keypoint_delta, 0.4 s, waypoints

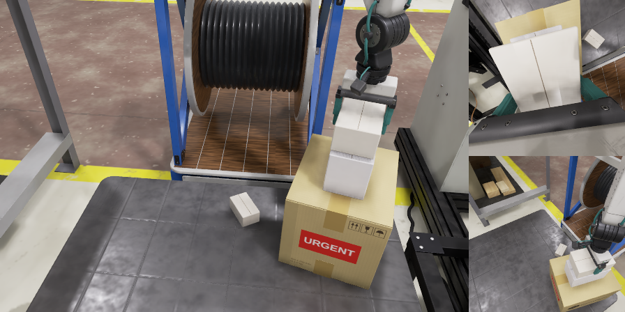R 299 492 756, 0 100 0, -93 0 37, 99. Camera 1049, 0 62 79, 100 0 0

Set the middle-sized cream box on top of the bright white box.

R500504499510500496490501504
